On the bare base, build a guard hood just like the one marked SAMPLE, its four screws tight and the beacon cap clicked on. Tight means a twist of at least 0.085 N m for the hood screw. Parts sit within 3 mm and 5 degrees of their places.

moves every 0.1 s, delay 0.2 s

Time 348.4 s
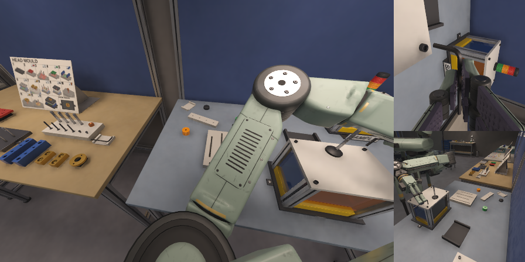C545 R635568312532551580508415551005e540535313

R457498548488462488500
R456498549488461488500e484500509
R456498549488461488500e480492505
R456498550488461487500e479488504
R457498548487461487500e481490503
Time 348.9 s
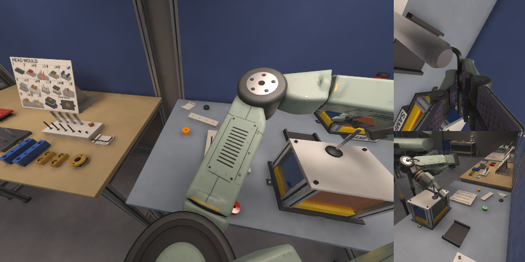C545 R615567335495565576457430556005e533538319

R459498547487461487500e485493502
R460498546488462487500e488495502
R459498546489462487500e490496502
R458499545490462487500e492499503
R457502544492463488500e493503505
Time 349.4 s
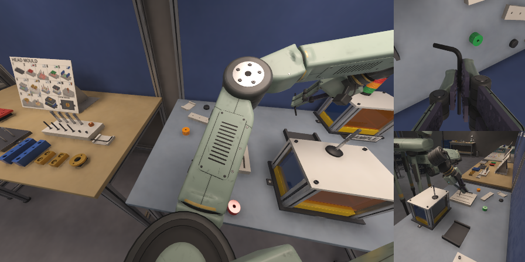C545 R592566360468584543413456521005e524534320

R454507544497462489500e485507508
R452513541503463490500
R451519537509464493500
R452524533513465495500
R452526532516465496500
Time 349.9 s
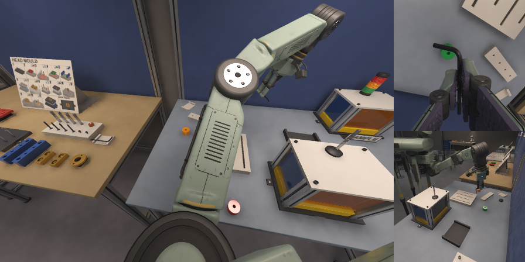C545 R571568382469594512410475466005e517536324

R450526532517465497500
R450526532517464497500
R451526531516465497500
R452527531516465497500
R452527532517465497500
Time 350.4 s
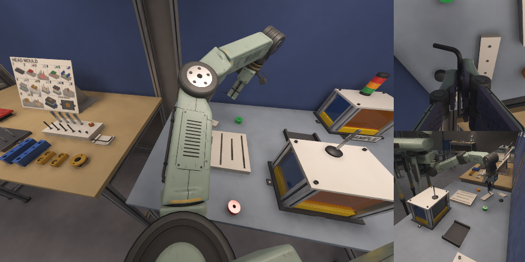C545 R542583401467593517456501410005e497539329

R452526531517465497500
R451525529517465497500
R450525529517466497500
R450527530517466498500
R450527529517465498500
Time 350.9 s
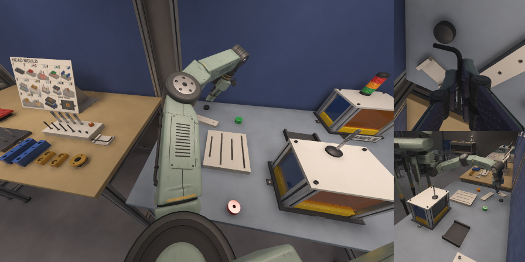C545 R515597418460589521520530407005e487546332

R456525527516468498500
R470524519511478498500
R484524511506488499500
R495516505503496500500
hold
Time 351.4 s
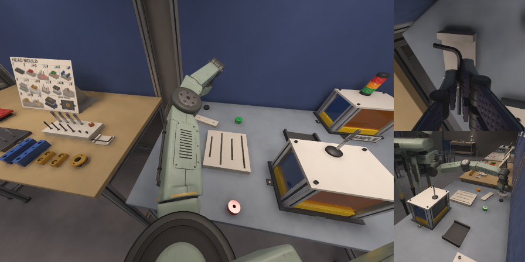C545 R491611431452586518566549443005e489559335

hold
R501499500500500500500
hold
R501501500
R501505500
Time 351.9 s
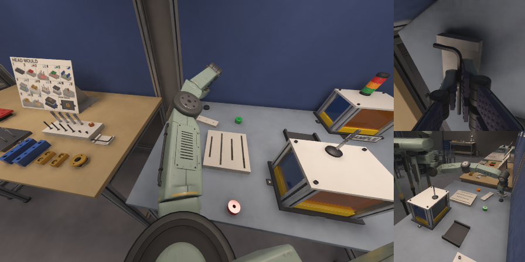C545 R490615433451585519568551447005e489561336

R501510501
R501509501
R500504500500500500514
R500501500500500500505
R499501500
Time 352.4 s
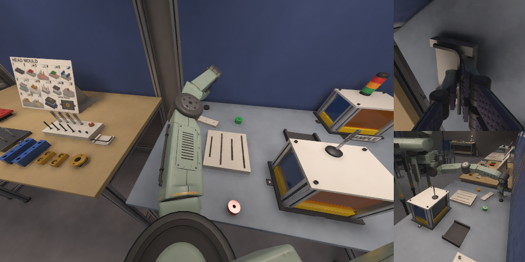C545 R491618433451585519568551447005e490563336

hold
R500500500
R504494498
R507488497
R506489498
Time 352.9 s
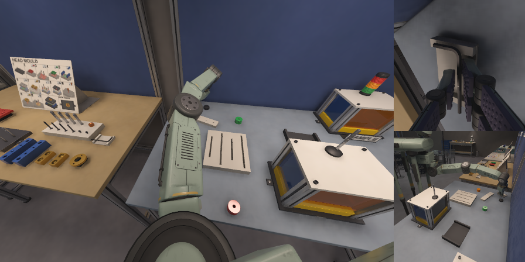C545 R490618433451585519568551448010e489563336

hold
hold
hold
R511491493498502498540
R525482486497504495540
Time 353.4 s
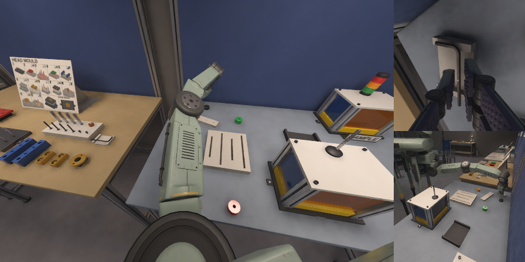C545 R493614432451585519568551447011e490561336

R538477480496506492540
R546479476495508490540
R550480474494508489540
R552480473493508488500
R553486471493509488500
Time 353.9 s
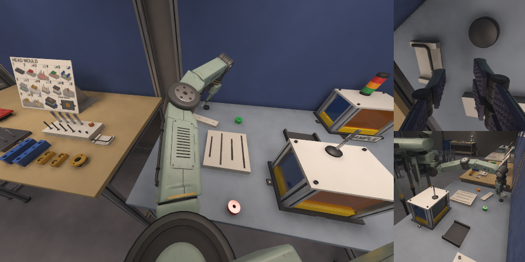C545 R510605423464592518568539437037e487553334

R555493469493509489500
R556502468492509489500
R556509469491509489500
R554513471491508489500
R551513473492508490500
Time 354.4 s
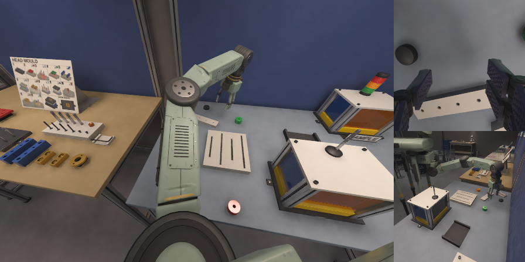C545 R538601407486598510562517423064e488549333

R539517479494506492500
R525520486496504495500
R511514493
hold
R500500500500500499500
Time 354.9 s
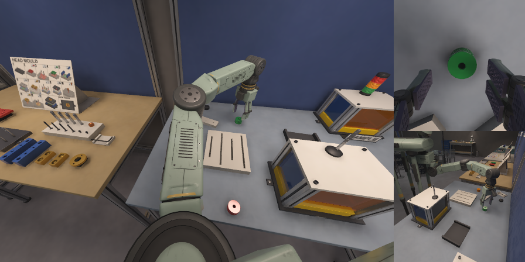C545 R559609396499600500554500416064e493555335

hold
R500502500
R500511500
R500521501
R500524501
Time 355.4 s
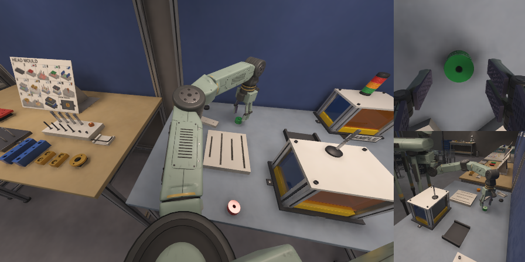C545 R559610396500600500554500416064e493556335

R500519500
R500511499
hold
hold
R500500500500500500462
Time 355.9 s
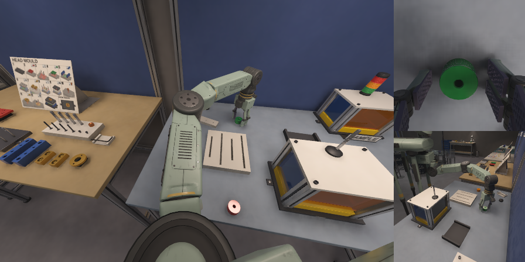C545 R559620396500600500554500416064e492560336

hold
hold
hold
hold
hold
hold
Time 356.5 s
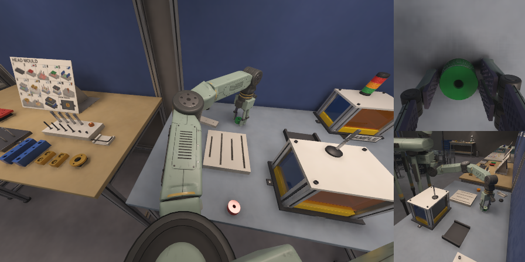C545 R559620396500600500554500416044e492560336

hold
R500498500
R500488500
R500477500
R500473500
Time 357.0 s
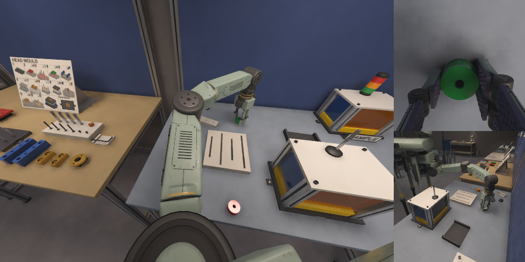C545 R559619396500600500554500416038e492560336

R501477500
R501486500
hold
hold
R500500500
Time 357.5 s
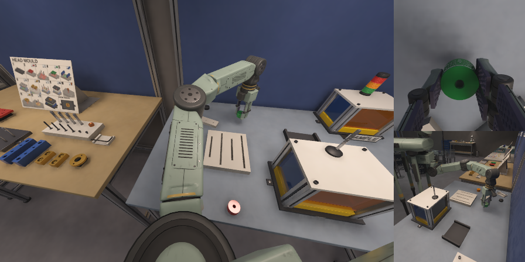C545 R559608396500600500554500416038e493555335

R501497498
R505486490500503500500
R510473480500506500500
R515462471500509500500e500476492
R518457466500510500500
R520454465500510500500
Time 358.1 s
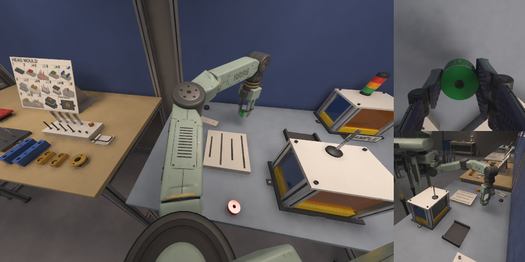C545 R561603392500600500551500414038e493552334

R521453466499510500500
R522452464499510500500
R520454464499510501500
R519454463499510501500
R518457463499510500500
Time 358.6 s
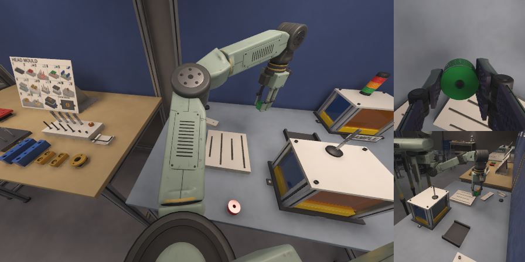C545 R571580376501600500535500406038e496538328

R520460460500511500500
R522467457500512500500
R526476452499513500500
R529484449499513500500e520495493
R529491448500513500500e521499495
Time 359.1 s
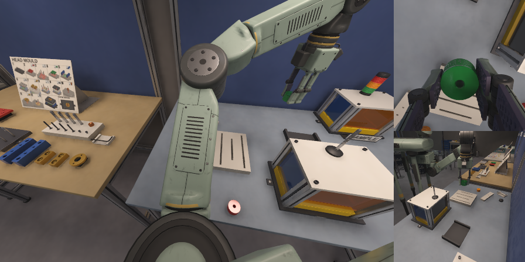C545 R583556352500600500514500401038e504528322

R528495447500513500500e521500495
R529495446499514500500e525499493
R529495449499513500500e527500492
R523499460499510500500
R515504474500506500500
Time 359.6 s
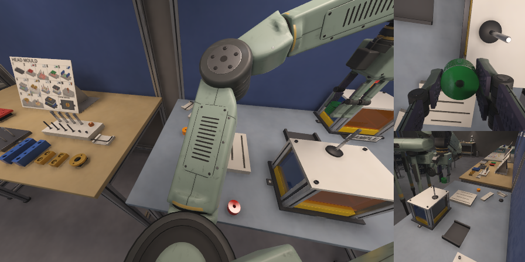C545 R598550324500600500489500401038e516526318

R507504488500503499500
hold
R499500500499500500500
hold
hold
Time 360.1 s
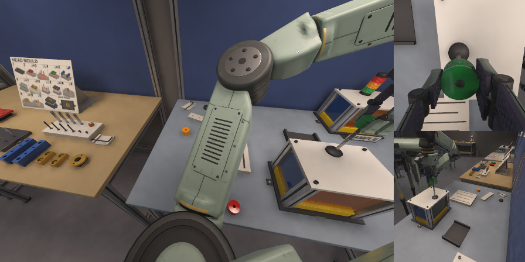C545 R605551312500600500479500402038e523526316

R500503501
R500505501
R500507502
R500507501
R500507500
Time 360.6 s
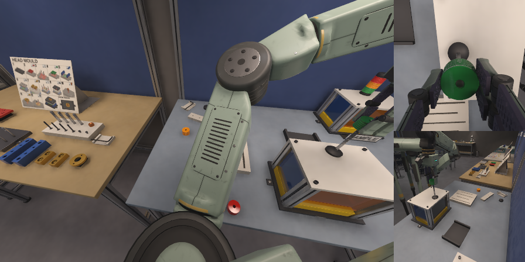C545 R605552312500600499479499402038e522527317

R500506500
R500504500
R500502500499500501500
hold
R500500500500500500500
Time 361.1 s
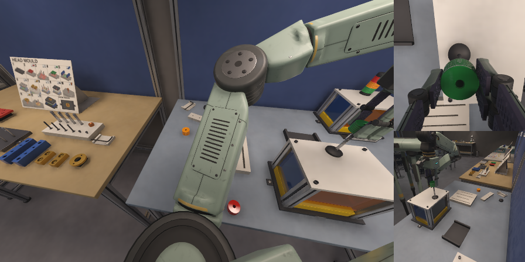C545 R605555312500600499479499402038e522528318

hold
hold
R500515501
R499530501
R499537501
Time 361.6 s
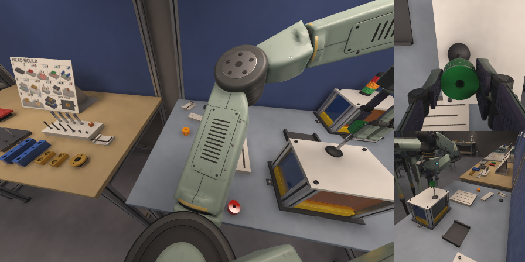C545 R605556312499600499479499402038e522528318

R499534501
R500528501
R500520501500500500516
R500510500
hold
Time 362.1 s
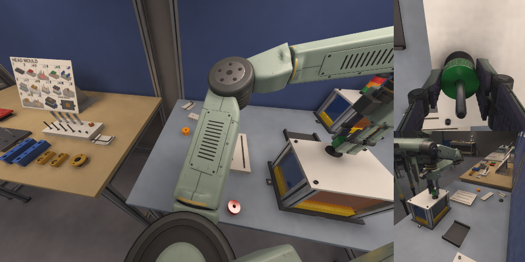C545 R605572313499600499479499402038e519535323

hold
R500499500
hold
hold
hold
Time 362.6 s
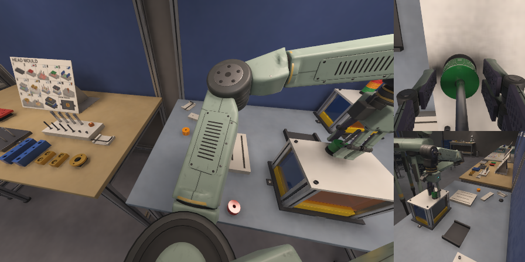C545 R605575313499600499479499402054e518536324

R500483500
R500466500
R500455499
R497457501500499500510
R482474510501495500500
R464498519501491501500
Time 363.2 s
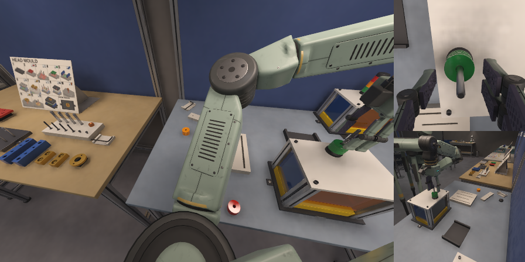C545 R605565313499600499479499402054e520531320

R452513525500488500500
R449519526499487500500
R449522525500487500500
R450522524500487501500
R450523525500487501500
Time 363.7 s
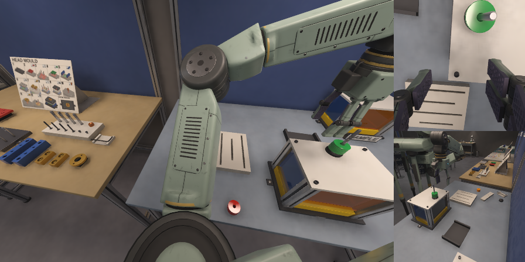C545 R587561322500600499495499400064e502530323

R451522525499488501500
R450522526499488501500
R450521527500488500500
R451521527500488500500
R450522527500487501500
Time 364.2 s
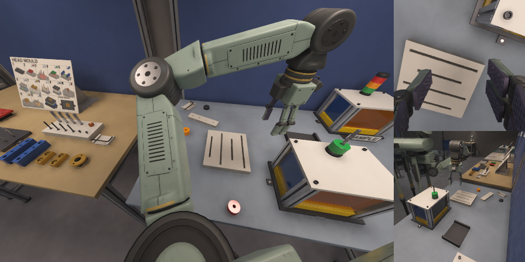C545 R560573335500600499518499402064e474536324

R450523526500487501500
R451522525500488500500
R450522526500487500500
R449521526500487501500e467517485
R451520525501488501500
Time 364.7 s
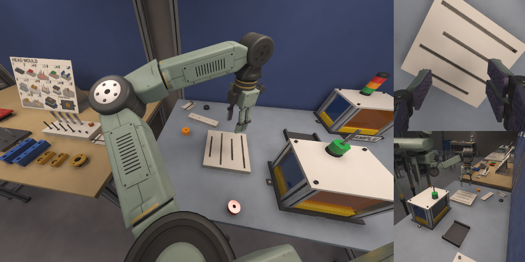C545 R534584349500600499540499408064e451544319

R450521526501488501500
R449522526500487500500
R449523525500487500500
R450523525501488501500
R454523525501488501500
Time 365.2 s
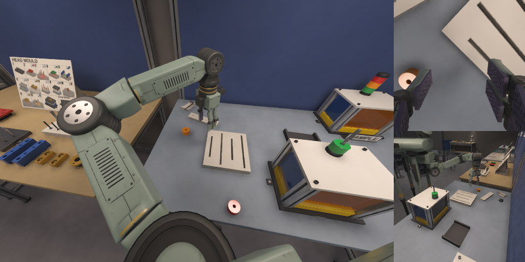C545 R507595363500600499560499420064e435552310

R466524518501491500500
R478523510500495500500
R491515504
hold
hold
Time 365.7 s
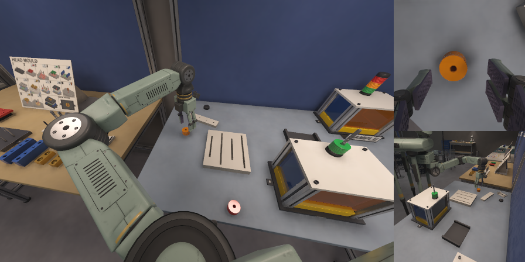C545 R486608373501600499574499432064e428559305

R500500500
R500502500
R499511501
R498520501501499500500
R498523501
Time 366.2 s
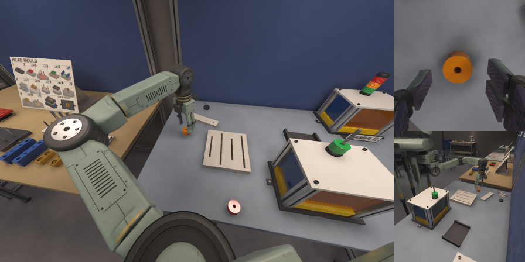C545 R485610373500600500574500432064e428560305

R498518500
R500511500
hold
hold
R500499500500500500462
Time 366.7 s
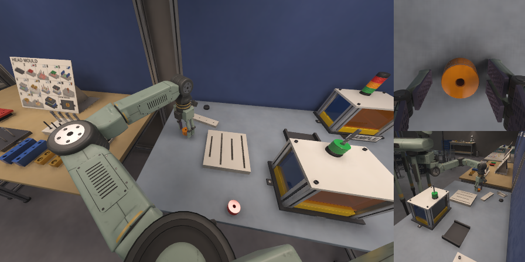C545 R484619374500600500574500433064e426564305

hold
R500500500
hold
hold
hold
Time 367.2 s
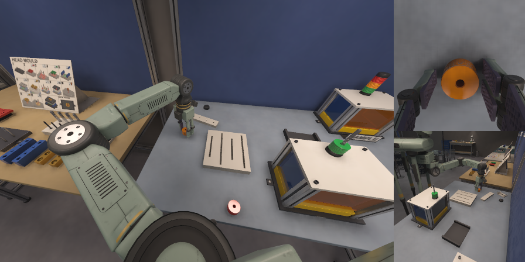C545 R485619374500600500574500433049e426564305

hold
hold
R500498500
R500488500
R499477499
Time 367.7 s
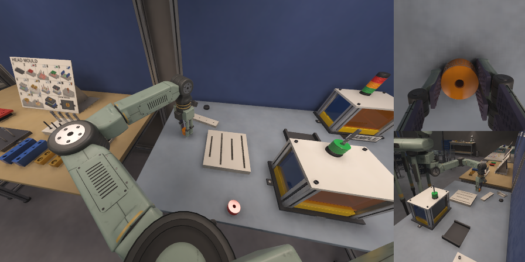C545 R485619374500600500574500433038e426564305

R499473499
R499477500
R500486501
hold
hold
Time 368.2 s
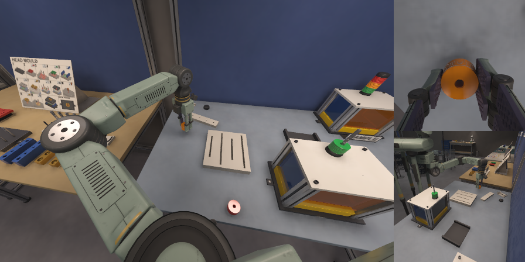C545 R484609374500600501574500433038e427559304

hold
hold
R514489492500504500500
R529478485500508500500
R539469479500510501500
R543467477499511500500
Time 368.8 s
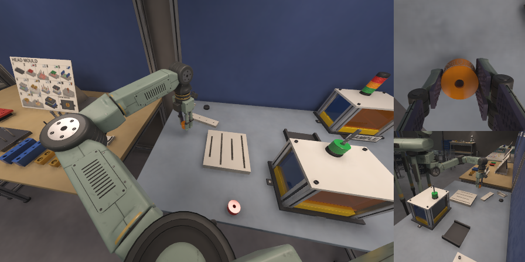C545 R486606372501600500573500432038e428558304

R546465476499512500500e520484514
R547465475499512500500
R546465476499512500500
R546464476500512499500
R546464476500512499500
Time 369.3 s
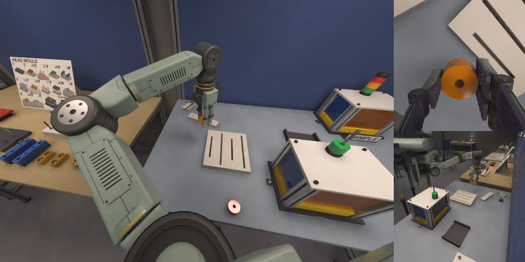C545 R509589361499600500558501418038e437549310

R547465475499512500500
R549466475499512500500
R549469475500512499500
R550473473500513499500
R550478473500513500500
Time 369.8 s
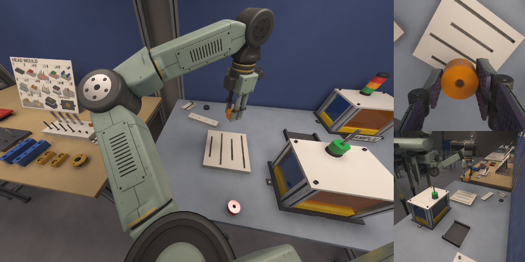C545 R534570348500600500538500407038e454537317

R553482473500513500500
R555485474500513500500
R555487473500514499500
R557488472500514499500e558503509
R556488472500513499500e560506506
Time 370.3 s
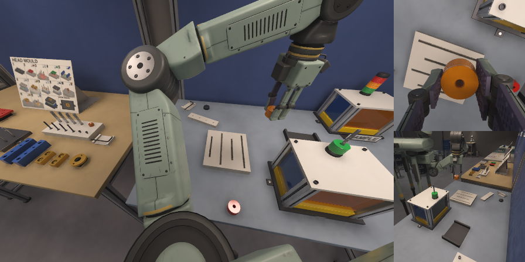C545 R562558333499600500515500401038e478529321

R556488472500513499500e559500497
R554488473500513499500
R553488473500513499500
R542495480501510499500
R528501487501507499500
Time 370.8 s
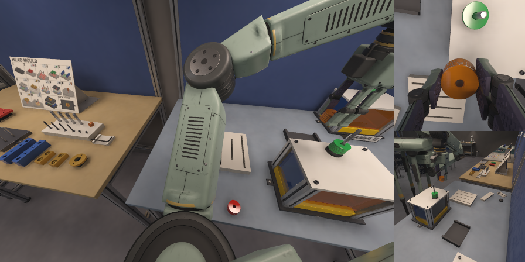C545 R592551318499600499490499401038e510528321

R514503494
hold
R500500501
hold
hold
